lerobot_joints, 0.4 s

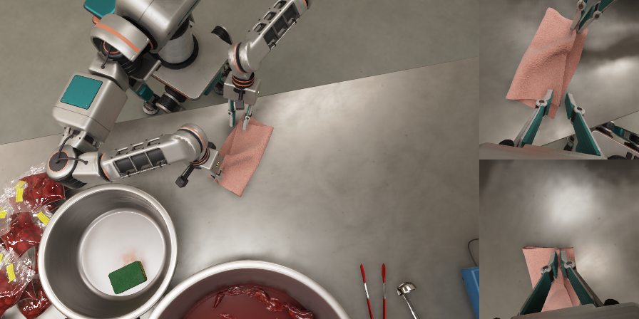R joints 120 78 -80 124 -125 112 89, 548 -411 28, 25 3 -97, -95 -18 -25, 7. L joints 130 -9 -92 88 -108 80 2, 507 -226 27, 15 -34 -93, -96 -28 -6, 30. Torso joints 127. Camera 748 -588 1219, -14 21 -97, 83 55 0
{"right_j1.pos": 120.5, "right_j2.pos": 77.9, "right_j3.pos": -80.1, "right_j4.pos": 123.8, "right_j5.pos": -125.1, "right_j6.pos": 111.6, "right_j7.pos": 88.9, "right_grip.pos": 5, "left_j1.pos": 130.4, "left_j2.pos": -8.9, "left_j3.pos": -91.9, "left_j4.pos": 88.3, "left_j5.pos": -108.3, "left_j6.pos": 79.5, "left_j7.pos": 2.2, "left_grip.pos": 21, "t1.pos": 127.4}

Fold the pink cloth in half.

{"right_j1.pos": 120.5, "right_j2.pos": 77.9, "right_j3.pos": -80.1, "right_j4.pos": 123.7, "right_j5.pos": -125.1, "right_j6.pos": 111.6, "right_j7.pos": 88.9, "right_grip.pos": 5, "left_j1.pos": 129.6, "left_j2.pos": -8.2, "left_j3.pos": -92.0, "left_j4.pos": 87.0, "left_j5.pos": -107.6, "left_j6.pos": 79.2, "left_j7.pos": 0.2, "left_grip.pos": 1, "t1.pos": 127.3}
